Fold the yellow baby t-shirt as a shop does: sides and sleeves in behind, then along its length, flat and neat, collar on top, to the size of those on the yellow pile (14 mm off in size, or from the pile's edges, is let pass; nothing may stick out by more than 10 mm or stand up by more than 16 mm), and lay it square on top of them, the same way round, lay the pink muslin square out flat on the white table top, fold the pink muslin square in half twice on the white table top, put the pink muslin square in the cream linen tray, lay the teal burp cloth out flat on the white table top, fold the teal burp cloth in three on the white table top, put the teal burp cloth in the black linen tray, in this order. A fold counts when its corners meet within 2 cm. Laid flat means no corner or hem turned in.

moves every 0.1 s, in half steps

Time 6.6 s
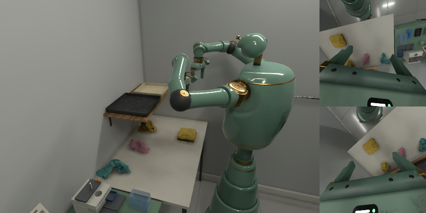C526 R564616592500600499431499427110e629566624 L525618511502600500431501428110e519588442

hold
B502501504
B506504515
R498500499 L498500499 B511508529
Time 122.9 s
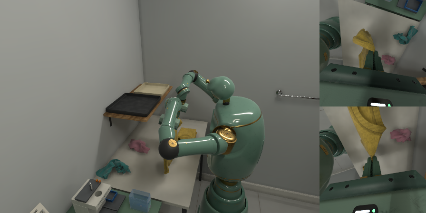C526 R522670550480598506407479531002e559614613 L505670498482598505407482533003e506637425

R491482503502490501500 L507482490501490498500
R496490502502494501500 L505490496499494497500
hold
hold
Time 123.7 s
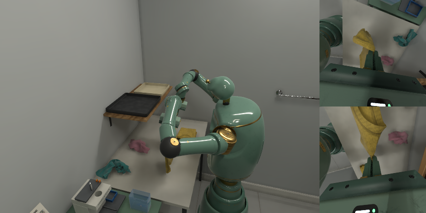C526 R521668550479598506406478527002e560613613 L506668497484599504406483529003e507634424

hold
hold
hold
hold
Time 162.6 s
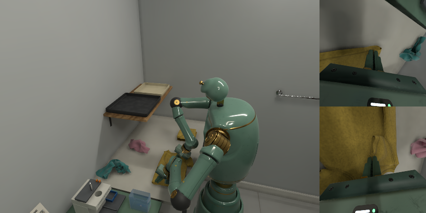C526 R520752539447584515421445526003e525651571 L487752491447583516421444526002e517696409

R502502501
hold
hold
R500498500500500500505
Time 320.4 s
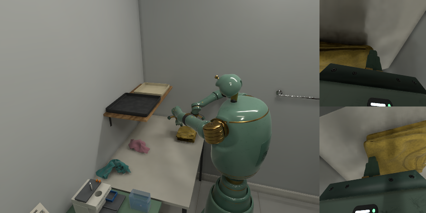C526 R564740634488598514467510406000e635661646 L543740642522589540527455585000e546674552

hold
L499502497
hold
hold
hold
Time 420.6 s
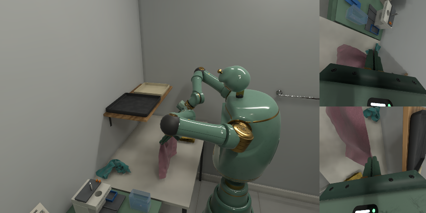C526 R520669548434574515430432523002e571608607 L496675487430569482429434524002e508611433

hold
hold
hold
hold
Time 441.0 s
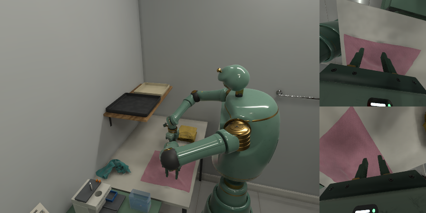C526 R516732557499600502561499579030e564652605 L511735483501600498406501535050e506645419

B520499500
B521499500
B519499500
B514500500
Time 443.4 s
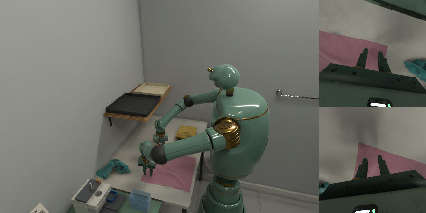C526 R493744564498600502598502519030e550660599 L473742495501600498405502531030e496652436

R482510505499528497500 L475512510501498498500
R478508508500528496500 L478514508499498497500
R477508506499528494500 L480514506498500496500
R478510508499528494500 L478514505499500497500
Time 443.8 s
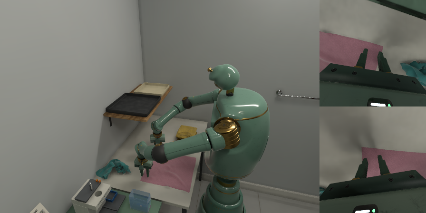C526 R489746566502600502600498498030e547661594 L468745497504600497405504530030e497655441

R478510508499528494500 L481514507499498497500
R480508506499526494500 L485512505499498497500
R482506505499524494500 L487510506499500497500
R485504505499518497500 L488510504499500497500
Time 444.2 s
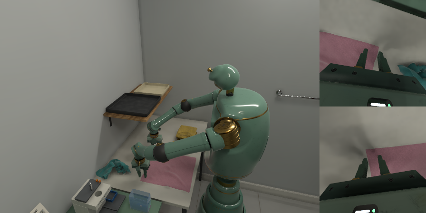C526 R484748567507600499598493479030e544663586 L464748498507600497405507529030e498659447

R488504504501514498500 L492508502
R493502503
R498500499500502500500 L500500500
R502498501
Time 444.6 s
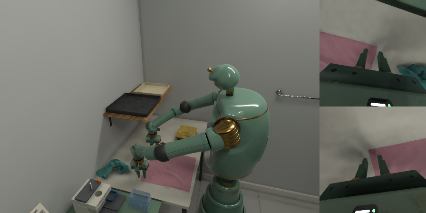C526 R483749568508600499596492473030e543664583 L463749498507600497405508529030e499660449

hold
hold
R502504501 L499502502
R502508504 L497506501
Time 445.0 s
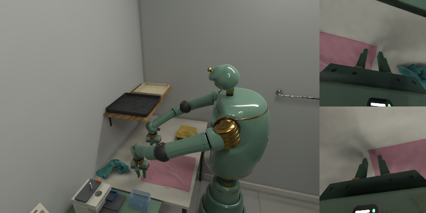C526 R483749568508600499596492473030e543664583 L463749498507600497404508529030e499660449

R504512505 L498512503498500499500
R504514505 L500512504
R504514505 L500510504
R502510504 L498508503
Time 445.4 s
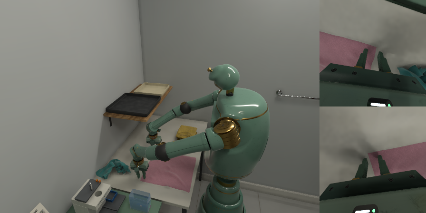C526 R483752569508600499596492473030e544666582 L462752499508600496405509529030e501662453

R501506503
hold
hold
hold
L501500498
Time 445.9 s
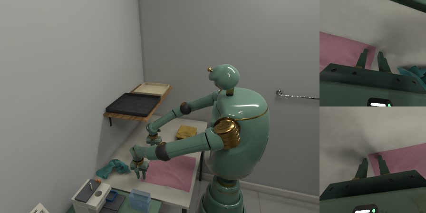C526 R483753570508600499596492473030e544666582 L462752499508600496405508529030e501663454

R501502498 L501502498
L500504500
R500504500 L500504500
hold
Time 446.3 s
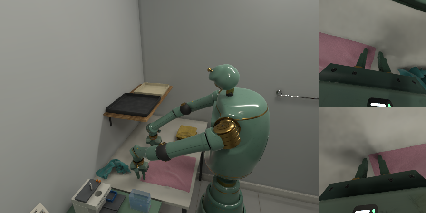C526 R483754570508600499596492473030e543667581 L462753499508600496405509529030e501664454

R502504501 L500502500
R500498500 L500498500
L502498501
hold
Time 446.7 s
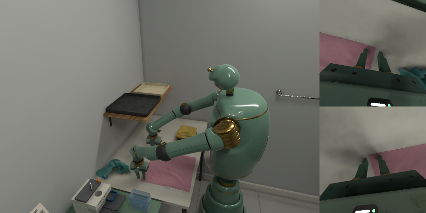C526 R483754570508600499596492473030e543667581 L462753499508600496405508529030e501664454

R503500499
hold
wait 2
R500500500 L500500500
R500502500 L500502500
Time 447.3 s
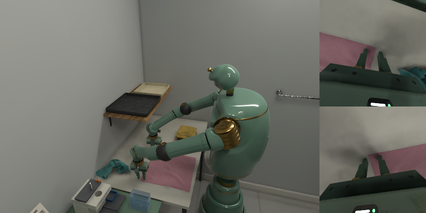C526 R483754570508600499596492473029e543667581 L462754499508600496405508529030e501664454

R503504499 L502504501
L502504501
L500504500
R503504499500500500496 L501504498500500500496
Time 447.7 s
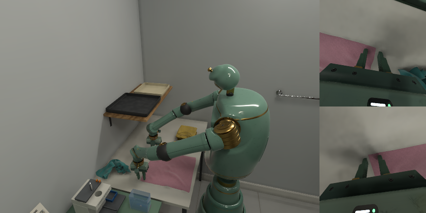C526 R483754570507600499596493473030e544667581 L462754499508600496405508529029e502664455

L503504499
R506502499500500500496 L504504498500500500493
R507504497 L506504499
R508502498499500497495 L508502498500500500496
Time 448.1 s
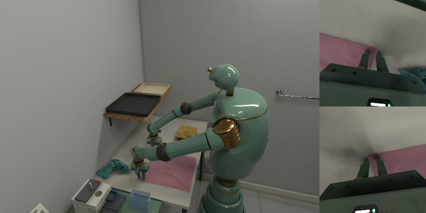C526 R484754569506600500596494473022e544667582 L462754499507600497404508528021e501664454

R509502497 L509502497
R508502498498500499494 L509502497499500497495
R509504497500500500500 L509502497
R508502498501500498497 L508502498500500500496
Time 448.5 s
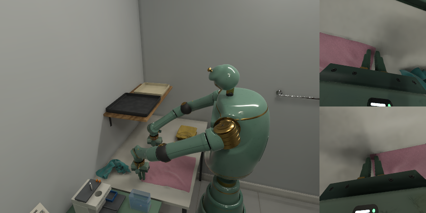C526 R485754569507600499596493473012e545667584 L463754499507600497404508528013e501664452

R509502497 L509502497500500500500
R508502498498500499497 L507502497498500499497
R508502498 L507502497
hold
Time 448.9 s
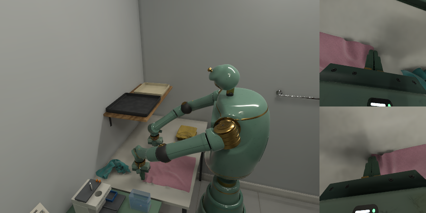C526 R486754569507600499596493473000e545667585 L465754499507600496404508528001e501663451

L504502498
R503502499
hold
hold
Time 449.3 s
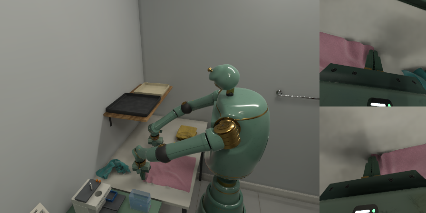C526 R487754569507600499596493473000e545667585 L465754499507600496404508528001e501663451

R503504499
hold
R503502499
L501504498
hold
L501502498
hold
R500504500
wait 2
R500502500 L501504498
hold
L501502498
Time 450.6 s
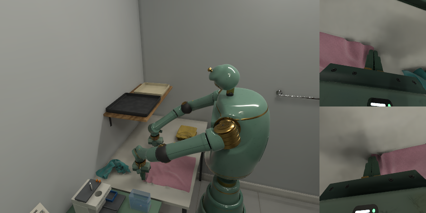C526 R487754569508600499596492473000e545667585 L465754499507600496404508528001e501663451

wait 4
L501504498
hold
R502504501 L501502498
hold
R500502500
hold
L501504498
hold
hold
R500504500 L500502500
hold
hold
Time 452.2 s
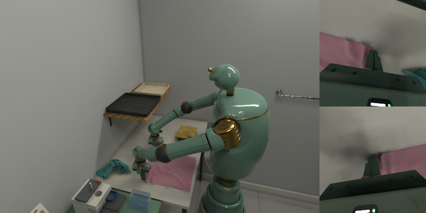C526 R487754569508600499596492473000e545667585 L465754499507600496404508528001e501663451

R502502501
L501504498
R500502500
L501502498
hold
R500504500
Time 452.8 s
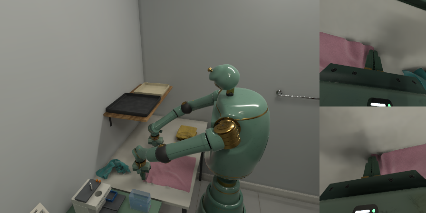C526 R487754569508600499596492473000e546667585 L466754498507600496404508528001e501663451

hold
R500502500
L500504500
hold
hold
R500504500 L500502500
hold
R500502500
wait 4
R500504500
hold
hold
R496504502502500501500 L496504500502500501500
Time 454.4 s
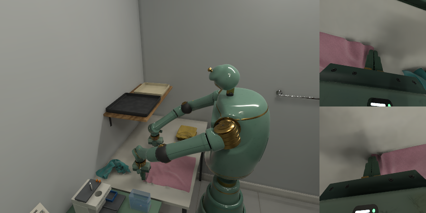C526 R487754569508600499596492473000e546667585 L466754498508600496404508528001e501663451

R491504503 L492504502
R485504505501500503500 L486504503501500503500
R485504505501500503500 L483504504501500503500
R484504506502500504500 L485504505502500504500
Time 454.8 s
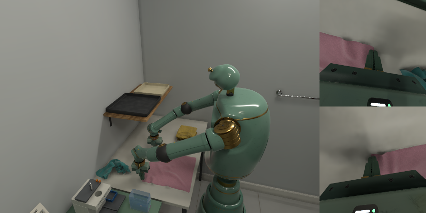C526 R484754569506600499596494473000e545667583 L463754499506600497404507528001e501664452

R484504506502500504500 L486504503
R488504504 L489504502501500503500
R492504502501500503500 L492502502
R494500501 L494500501
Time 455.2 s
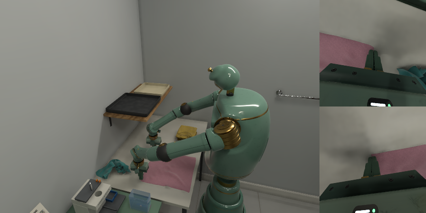C526 R482754570505600500596496473000e544667581 L461754500505600498404505528001e502664454

R497496501 L497496501
R500492500 L499490497
R501490498500500500509 L501488498501500503509
R503492499 L501492498
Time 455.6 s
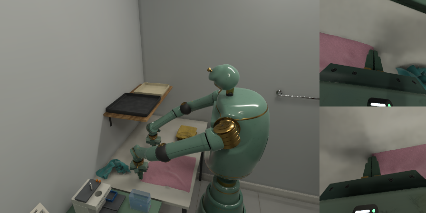C526 R482753570504600500596496472008e544666582 L461753500504600498404504528009e501663452

R504496500500500500508 L503498499500500500507
R504500500 L504500498
R506500499500500500508 L507500497500500500508
R507500497 L507498497
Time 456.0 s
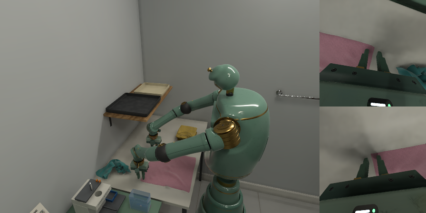C526 R482753570504600500596496472024e544666584 L462753499504600498404504528024e500663451

R506498499500500500508 L505498496500500500508
R506500499
R504500500 L503500499
L504500500
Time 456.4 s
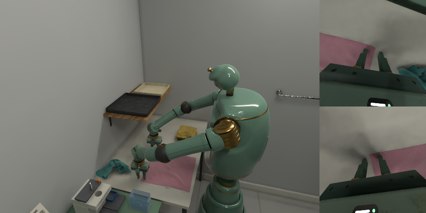C526 R483753570504600500596496472032e545666585 L462753499504600498404504528032e500663450

hold
hold
hold
R501500498 L500502500
R502502497 L502504501
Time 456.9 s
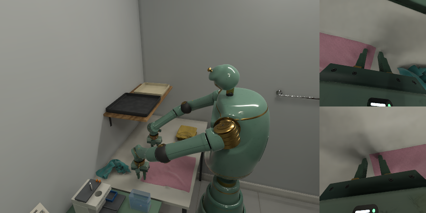C526 R483753570504600500596496472032e545666585 L462753499504600498404504528032e500663450

R500504496 L503504502
R499504497 L502504501
R499504497 L502506501
R501504498 L502504501
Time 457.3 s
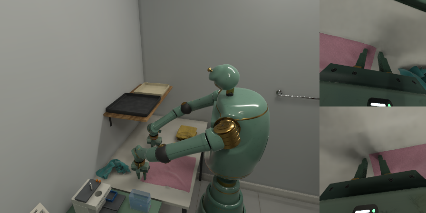C526 R483754569504600500596496472032e545667584 L463754499504600498404504528032e501664451

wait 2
L500500500
hold
R500500500
R500502500 L500502500
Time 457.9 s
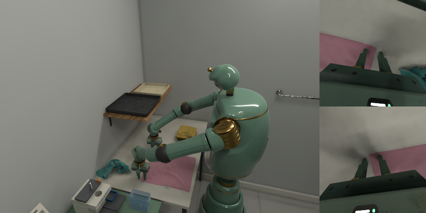C526 R483754569504600500596496472032e545667583 L463754499504600498404504528032e501664451

R501504498 L500504500
R500506500
R501506498498500499496 L501506498500500500496
L503506499
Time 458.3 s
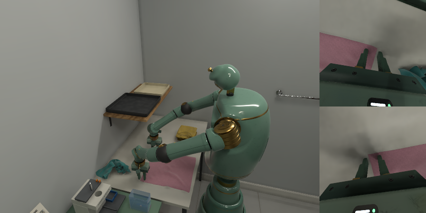C526 R483754569504600500596496472028e545667583 L463754499504600498404504528028e501664451

R504504498500500500496 L506506499498500499496
R506506499 L507506497
R506506499500500500494 L507504497500500500495
R508504498 L508504498
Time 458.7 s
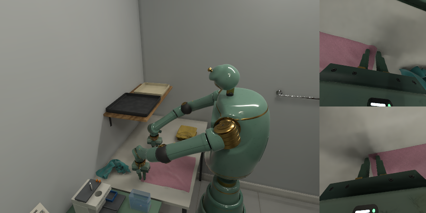C526 R484754569504600500596496472019e545667584 L464754499504600497404504528019e501664450

R508504498500500500495 L507506497500502500495
R507506500 L507506497
R507506500
L504504498
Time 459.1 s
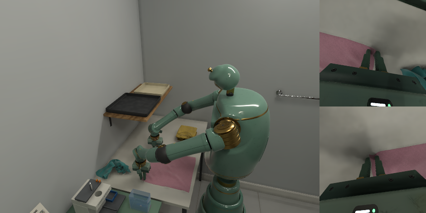C526 R485754569504600500596497472015e546667586 L464754499504600498404504529014e501664449

hold
hold
R503504499500500500496 L503504499500500500496
R504506500 L506506499
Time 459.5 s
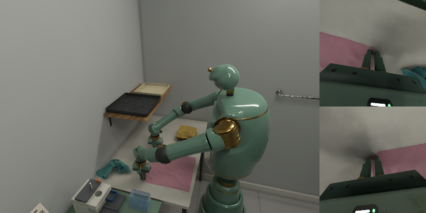C526 R485754568504600500596497472012e546667586 L465754499504600498404504529011e500663449

R506506499500500500497 L506506499500500500497
R508506498 L507506497
R507506500499500497497 L505506496498500499497
R507506500 L507506497
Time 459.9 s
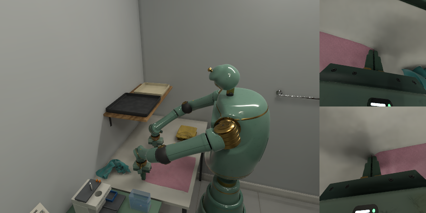C526 R486754568504600500596496472002e546667587 L466754499504600497404504529002e500663448

R507506500 L507506497
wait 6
R504508500
hold
R504506500
hold
R503506502
hold
hold
hold
R503508502
hold
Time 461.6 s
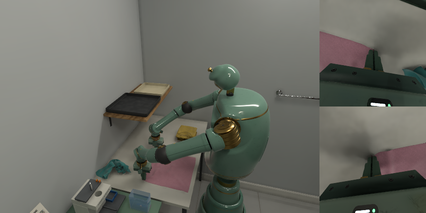C526 R487754568504600500596496472002e547667587 L466754499504600497404504529002e500663448

R503506502 L502508497
hold
L502506497
hold
L502506497500500500500
hold
R503508502
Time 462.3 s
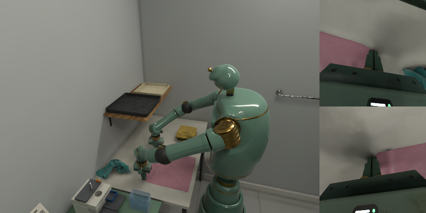C526 R487754568504600500596496472002e547667587 L466754499504600498404504529002e500663447

hold
R503506502 L502508497
hold
hold
L502506497
hold
R503508502
hold
R503506502
L501508498
hold
hold
L501506498
R503508502
hold
hold
R503506502
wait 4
R502508501
